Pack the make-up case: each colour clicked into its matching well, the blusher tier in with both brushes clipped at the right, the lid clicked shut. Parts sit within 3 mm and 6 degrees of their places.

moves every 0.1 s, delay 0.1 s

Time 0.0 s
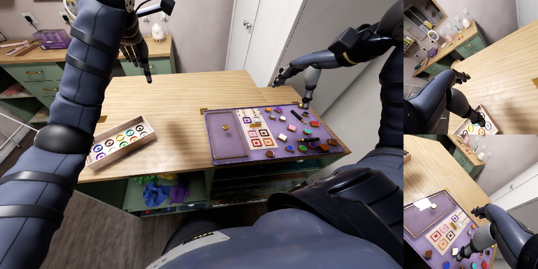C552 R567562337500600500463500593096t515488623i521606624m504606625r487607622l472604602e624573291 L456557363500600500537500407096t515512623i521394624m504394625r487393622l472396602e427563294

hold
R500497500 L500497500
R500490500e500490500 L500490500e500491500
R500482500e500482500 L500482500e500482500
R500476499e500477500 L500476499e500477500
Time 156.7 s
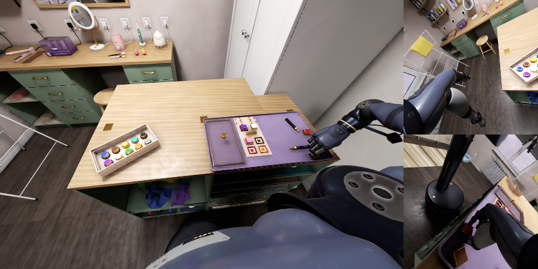C552 R623628324500600500409500459012t515528624i516566625m506543571r490540564l479539558e633546269 L373557268500600500560500420096t515512623i521394624m504394625r487393622l472396602e372548180

Rm500500497r500500497l501501498
R500496500m500500497r500500497l500500498
R500491500
R499483500500501500500t501512497m500500497r500501497l500500498
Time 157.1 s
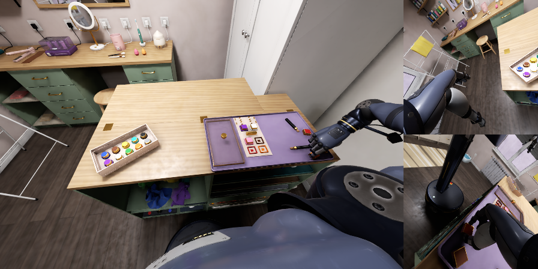C552 R623627324500600500409500459012t515528624i515566625m506543568r490540560l479540555e633546268 L373557268500600500560500420096t515512623i521394624m504394625r487393622l472396602e372548180

R495476500500503500500
R482472502500505500500m500500497r500501498l500501498
R469472504500507500500
R458479506500508500500
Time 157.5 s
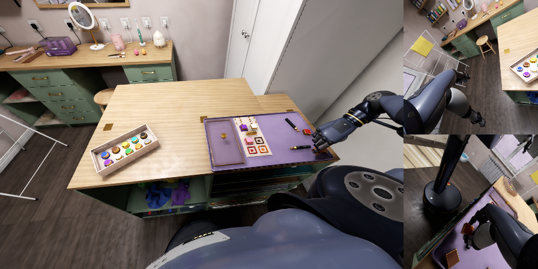C551 R620618325500600501407500463012t515528624i515566625m506543565r490541558l479540553e634545265 L373557268500600500560500420096t515512623i521394624m504394625r487393622l472396602e372548180

R451489507499509500500m500501499r499501499l500501499
R448496508499509500500
R448499508500509501500
R448501508501509501500t502512497r500502499l500501499
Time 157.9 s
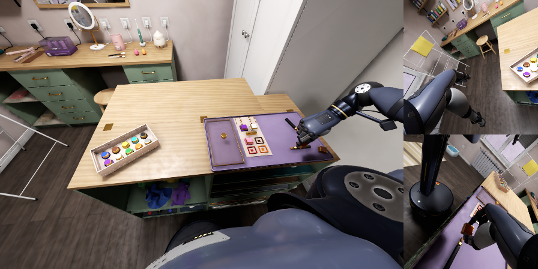C551 R597612328501600500403501477012t515528624i515566625m506544563r490542556l478541551e634544264 L373557268500600500560500420096t515512623i521394624m504394625r487393622l472396602e372548180

R449502507501508501500
R454505506500507501500
R462508506500507501500
R475509504
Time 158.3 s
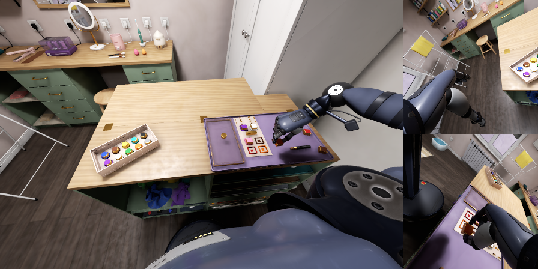C551 R578613331500600500401500487012t516528624i515566625m506544563r490543556l478542551e633545269 L373557268500600500560500420096t515512623i521394624m504394625r487393622l472396602e373548180

R487509502
R496506500500501500500
R499502500
hold
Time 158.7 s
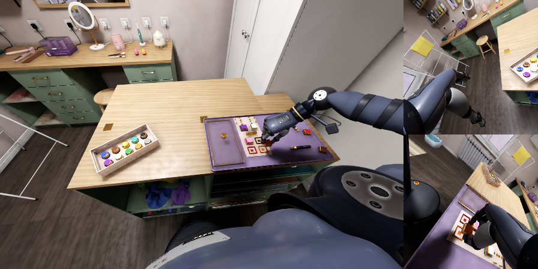C552 R570616332500600500400500491012t516528624i515566625m506544563r490543556l478542551e633546273 L373557268500600500560500420096t515512623i521394624m504394625r487393622l472396602e372548180

hold
R499510499506499496500t501515496i502485496m500501500
R498519498511499492500e501499495
R497518497512500491500t501516496e500500496
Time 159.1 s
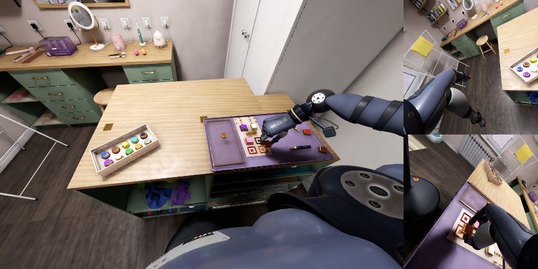C552 R570621332506600508401507491012t516528624i515566625m506545563r490543556l478542551e633545272 L373556268500600500560500420096t515512623i521394624m504394625r487393622l472396602e372548180

R498512498511500492500
R499508499507500495500
R499506500
R499504499i503484495
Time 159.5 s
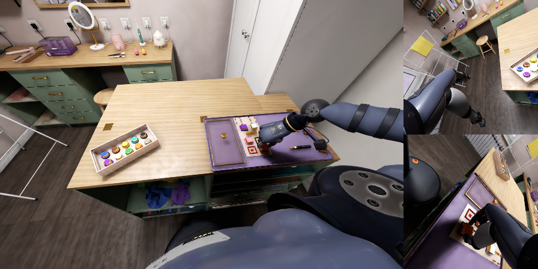C551 R570625332514597518401515492012t516529624i515566625m506545563r490543556l478542551e633545272 L373556268500600500560500420096t515512623i521394624m504394625r487393622l472396602e372548180

R499502498
R499500498499500501500
R499500498497500502500
R500502500494500505500
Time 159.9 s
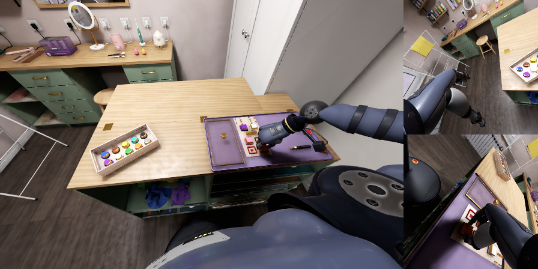C551 R569625331512598516401514492012t515528624i516566625m506545563r490543556l478542551e633545272 L373556268500600500560500420096t515512623i521394624m504394625r487393622l472396602e372548180

R502503503491500507500
R503504504490500508500
R503506504491500508500
R502506503494500505500
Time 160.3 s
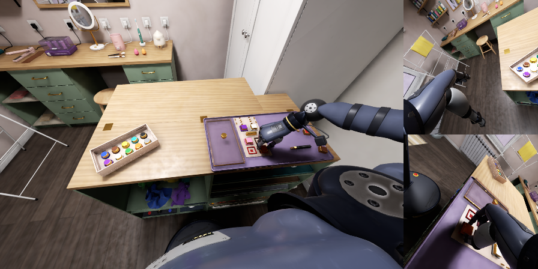C551 R570627332501600503400501491012t516528624i516566625m506545563r490543556l478542551e632547276 L373556268500600500560500420096t515512623i521394624m504394625r487393622l472396602e372548180

R501506501
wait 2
R501503501t500508498i501492498
R501501501t500501500i500500501
R501498501t500498500i500501500
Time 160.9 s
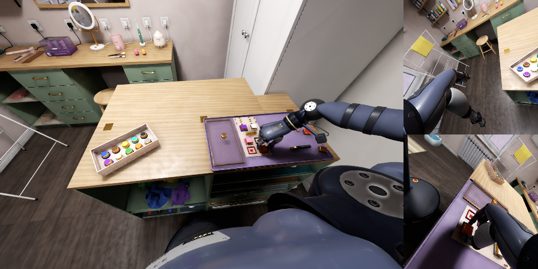C551 R570627332499600501400499491013t516528624i516566625m506545563r490543556l478542551e632548277 L373556268500600500560500420096t515512623i521394624m504394625r487393622l472396602e373548180

R501493500t500497500i500502500
R502483500500501500500t500496500i500503499
R506475499500503500500t500501500i500499500
R519473499500506500500t500497500i500502500m500499504r500499502l500499501
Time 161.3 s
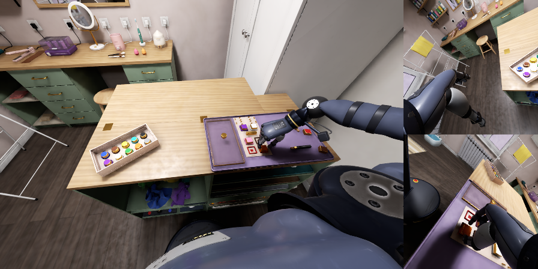C552 R571622332499600501400499492018t516524625i516569625m506545563r490543556l478542551e633546273 L373556268500600500560500420096t515512623i521394624m504394625r487393622l472396602e372548180

R535475500500509500500i500502500m500500506r500498506l501498505
R546483501500510500500t499497500m500500506r500498504l501497505e503493472
R551492500500510500500i499502500m500500506r500498506l501498505e502498475
R553497500499510500500m500499504r500499505l500500503
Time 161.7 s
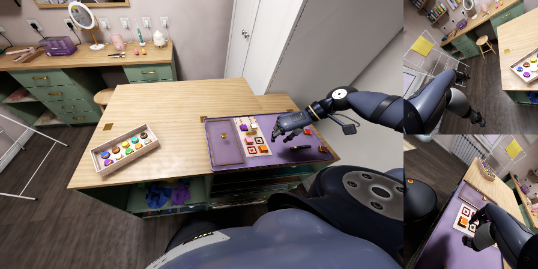C551 R584613332499600501400499503021t515522625i516571625m506545569r490541560l478540555e634543264 L373556268500600500560500420096t515512623i521394624m504394625r487393622l472396602e373548180

R554499500499511499500m500499504l500501503
R553501500500511499500m500500502r500500502l500500502
R553501500500510500500t500499500i500501500m500500502r500500501
R553501500500510500500m500500501
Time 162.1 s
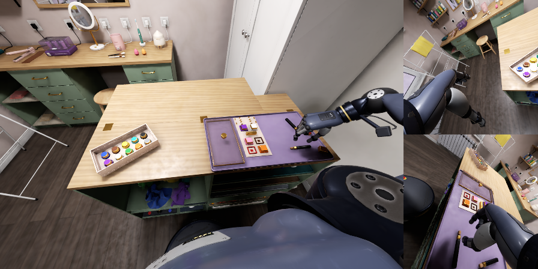C552 R607612332499600501402499520021t515522625i515572625m506544574r490540565l478540559e634543256 L373556268500600500560500420096t515512623i521394624m504394625r487393622l472396602e372548180

R552503501500510499500l501500501
R546506501500510499500
R538509500499508499500
R525510500
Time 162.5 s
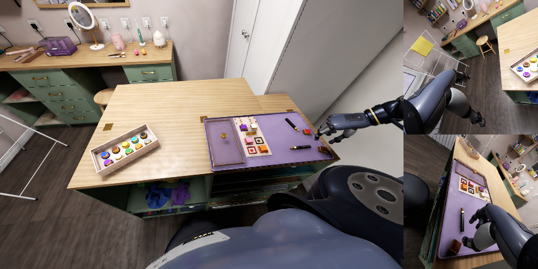C551 R629614332499600501406499534022t515521625i515573625m506544574r490540566l479539560e634544255 L373556268500600500560500420096t515512623i521394624m504394625r487393622l472396602e372548180

R512509500500502500500
R504506500
R501502500500500499500
hold
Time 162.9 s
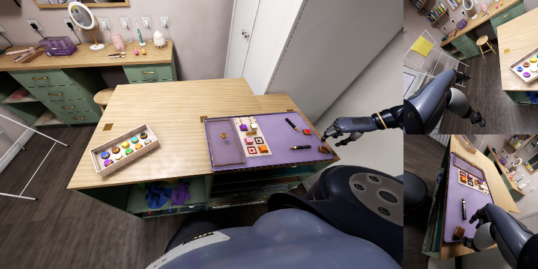C552 R636618332499600500408499538022t515521625i515573625m506544574r490540566l479539560e634545257 L373556268500600500560500420096t515512623i521394624m504394625r487393622l472396602e372548180

hold
R499504498500499500500
R499509497
R500514497
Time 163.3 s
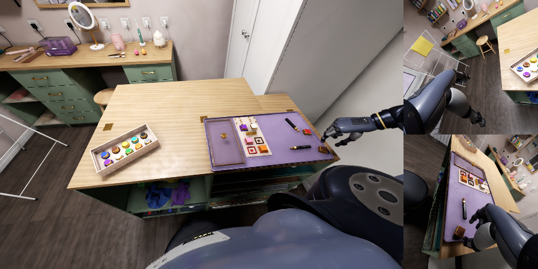C552 R636618332500600500407500538022t515521625i515573625m506544574r490540566l479539560e634545257 L373556268500600500560500420096t515512623i521394624m504394625r487393622l472396602e372548180

R500517498
R500515499
R500511500
R500507500
